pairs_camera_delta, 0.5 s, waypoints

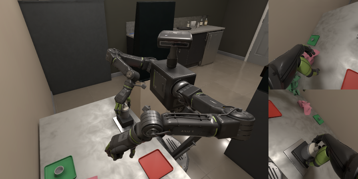R -64 130 914, 1 85 53, -67 40 -63, 65, tips 15 6 125, 23 87 125, 6 87 125, -10 40 66, -21 39 58. L -48 257 580, 1 85 53, 99 6 -10, 56, tips 15 -11 124, 24 -82 126, 6 -82 125, -10 -40 66, -21 -39 60. Base. Camera 1523, -1 -85 -53

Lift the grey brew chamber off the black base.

R: position x=+0 y=-1 z=-1 rotation rx=+0.7 ry=+52.4 rz=+33.2 grip=-1 thumb thumb_x=+0 thumb_y=+0 thumb_z=+0 index index_x=+0 index_y=+0 index_z=+0 middle middle_x=+0 middle_y=+0 middle_z=+0 ring ring_x=+0 ring_y=+0 ring_z=+0 little little_x=+0 little_y=+0 little_z=+2 | L: position x=+0 y=+0 z=+0 grip=+1 thumb thumb_x=+0 thumb_y=+0 thumb_z=+0 index index_x=+0 index_y=+0 index_z=+0 middle middle_x=+0 middle_y=+0 middle_z=+0 ring ring_x=+0 ring_y=+0 ring_z=+0 little little_x=+0 little_y=+0 little_z=+0 | base forward=+0 left=+0 turn_left=+0.0
